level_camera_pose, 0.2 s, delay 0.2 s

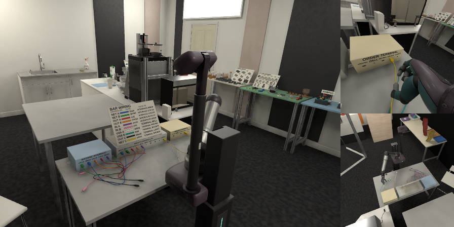R 222 801 1693, -45 89 10, 15 -3 99, 11, tips 17 29 107, 18 65 108, 7 44 74, -10 41 64, -22 39 58. Base. Camera 901, 1 34 94, 100 -4 0
R555700673455589510515497599011t500500500i500500500m500500500r500500500l500500500 B500500500

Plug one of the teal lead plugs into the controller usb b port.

R557704663456588483461499592011t499500500i500500501r500499502l501500502
